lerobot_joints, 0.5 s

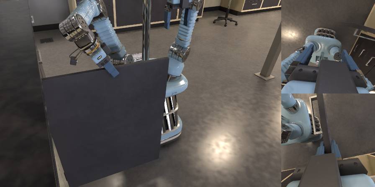R joints 49 0 25 83 12 99 -110, 388 -362 802, 4 54 -84, 100 -6 0, 23. L joints -58 20 -2 62 -11 114 53, 312 -26 928, 0 0 -100, 0 -100 0, 94. Torso joints 214. Camera 1078 -582 1203, -73 36 -58, 44 90 1
{"right_j1.pos": 49.1, "right_j2.pos": 0.4, "right_j3.pos": 24.7, "right_j4.pos": 83.4, "right_j5.pos": 12.5, "right_j6.pos": 99.3, "right_j7.pos": -109.6, "right_grip.pos": 24, "left_j1.pos": -58.5, "left_j2.pos": 19.7, "left_j3.pos": -2.4, "left_j4.pos": 62.3, "left_j5.pos": -11.2, "left_j6.pos": 114.5, "left_j7.pos": 52.9, "left_grip.pos": 100, "t1.pos": 213.6}

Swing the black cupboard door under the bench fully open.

{"right_j1.pos": 49.2, "right_j2.pos": -0.8, "right_j3.pos": 24.4, "right_j4.pos": 84.9, "right_j5.pos": 12.7, "right_j6.pos": 100.0, "right_j7.pos": -111.3, "right_grip.pos": 18, "left_j1.pos": -58.5, "left_j2.pos": 19.6, "left_j3.pos": -2.4, "left_j4.pos": 62.3, "left_j5.pos": -11.2, "left_j6.pos": 114.4, "left_j7.pos": 52.9, "left_grip.pos": 100, "t1.pos": 213.6}
